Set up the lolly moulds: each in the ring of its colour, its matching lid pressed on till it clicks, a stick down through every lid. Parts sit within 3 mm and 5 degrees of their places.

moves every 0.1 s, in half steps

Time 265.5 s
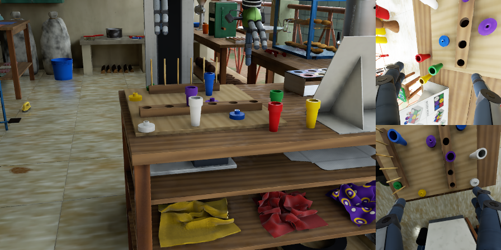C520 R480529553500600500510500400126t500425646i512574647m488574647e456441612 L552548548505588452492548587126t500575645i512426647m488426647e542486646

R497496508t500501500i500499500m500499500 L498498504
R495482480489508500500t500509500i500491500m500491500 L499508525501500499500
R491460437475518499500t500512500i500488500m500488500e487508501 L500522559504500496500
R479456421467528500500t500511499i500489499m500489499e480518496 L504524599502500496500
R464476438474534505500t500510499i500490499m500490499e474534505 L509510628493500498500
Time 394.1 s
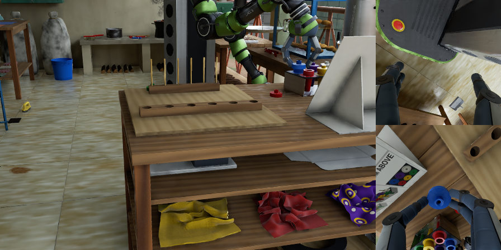C520 R592558562500600499407500538037t500473645i512528647m488526647e525535630 L568666745466591523425459551126t500575645i512426647m488426646e560551750

hold
hold
B498502500
B493509500
R500498503 B485520500
R501496507500500500500 B478530500
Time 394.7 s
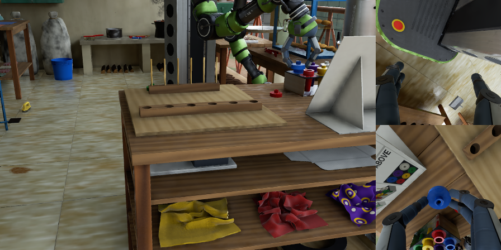C520 R593558565500600500407500538037t500473645i512528647m488526647e526535635 L570666748467591524424459551126t500575645i512426647m488426646e561551755

B471539501
B465545501
B461551500
R499498501 B460553500
B460554500
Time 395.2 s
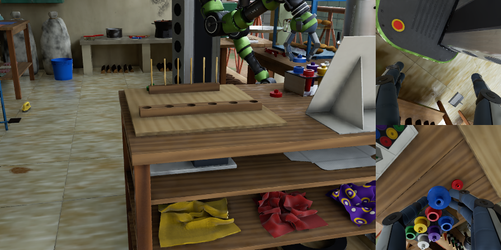C520 R601558591500600500407500538037t500473645i512528647m488526647e535535663 L577666774466591523424459551126t500575645i512426647m488426646e570551783

B461551501
B463548501
B468542501
B474535500
B481525500
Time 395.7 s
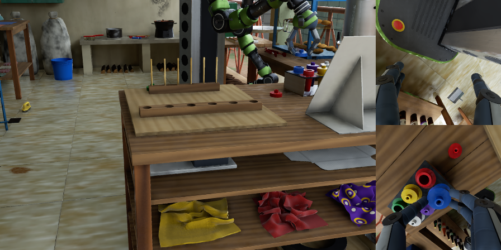C520 R612557623500600499407500538037t500473645i512528647m488526647e544535691 L587666806466591522424459551126t500575645i512426647m488426646e579552811

B488515500
hold
hold
hold
hold
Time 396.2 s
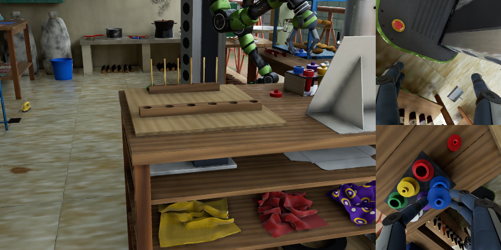C520 R612558627500600500407500538037t500473645i512528647m488526647e545535695 L588666810466591523424459551126t500575645i512426647m488426646e580552816

hold
hold
hold
hold
hold
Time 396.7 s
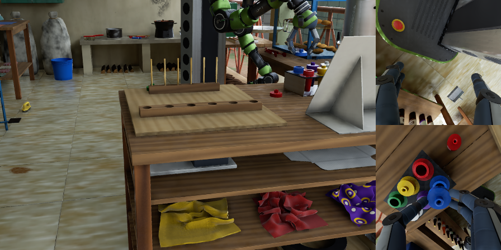C520 R613558627500600500407500538037t500473645i512528647m488526647e545535695 L588666810466591523424459551126t500575645i512426647m488426646e580551816

hold
hold
hold
R496498504
R491498505
hold
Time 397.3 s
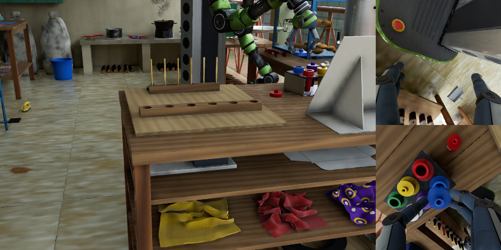C520 R612558628500600500407500538037t500473645i512528647m488526647e545535695 L588666810466591523424459551126t500575645i512426647m488426646e580551816

hold
hold
hold
hold
R497518497507500499500
R496538493516500496500
